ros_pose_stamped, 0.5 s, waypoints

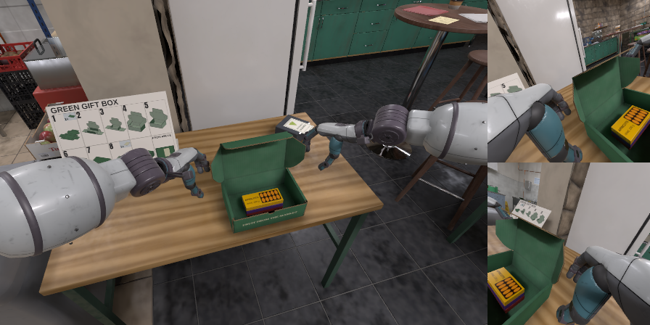R 709 -213 934, 9 33 -94, 94 29 19, 63, tips 22 16 153, 29 100 155, 6 100 154. L 715 169 933, 7 -34 -94, -93 33 -19, 71, tips 21 -10 153, 30 -102 155, 6 -100 155. Base. Camera 159 186 1505, 71 -20 -68, -28 -96 -1
right_pose: {position: {x: 0.7091, y: -0.2133, z: 0.9342}, orientation: {x: -0.571, y: -0.802, z: -0.162, w: 0.060}}
right_gripper: {position: 0.0635}
right_thumb: {thumb_x: 0.0216, thumb_y: 0.0161, thumb_z: 0.1535}
right_index: {index_x: 0.0293, index_y: 0.1002, index_z: 0.1548}
right_middle: {middle_x: 0.0058, middle_y: 0.0998, middle_z: 0.1545}
left_pose: {position: {x: 0.7147, y: 0.1688, z: 0.9333}, orientation: {x: 0.557, y: -0.812, z: 0.161, w: 0.067}}
left_gripper: {position: 0.0705}
left_thumb: {thumb_x: 0.0215, thumb_y: -0.0102, thumb_z: 0.1534}
left_index: {index_x: 0.0297, index_y: -0.1024, index_z: 0.1549}
left_middle: {middle_x: 0.0060, middle_y: -0.0998, middle_z: 0.1547}
base: {forward: 0.0000, left: 0.0000, turn_left: 0.000}

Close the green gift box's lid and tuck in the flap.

right_pose: {position: {x: 0.7422, y: -0.2051, z: 0.9492}, orientation: {x: -0.548, y: -0.814, z: -0.073, w: 0.178}}
right_gripper: {position: 0.0534}
right_thumb: {thumb_x: 0.0216, thumb_y: 0.0177, thumb_z: 0.1524}
right_index: {index_x: 0.0303, index_y: 0.0963, index_z: 0.1548}
right_middle: {middle_x: 0.0058, middle_y: 0.0965, middle_z: 0.1545}
left_pose: {position: {x: 0.7493, y: 0.1606, z: 0.9484}, orientation: {x: 0.540, y: -0.820, z: 0.067, w: 0.180}}
left_gripper: {position: 0.0539}
left_thumb: {thumb_x: 0.0215, thumb_y: -0.0224, thumb_z: 0.1524}
left_index: {index_x: 0.0296, index_y: -0.0948, index_z: 0.1539}
left_middle: {middle_x: 0.0060, middle_y: -0.0951, middle_z: 0.1537}
base: {forward: 0.0000, left: 0.0001, turn_left: 0.000}
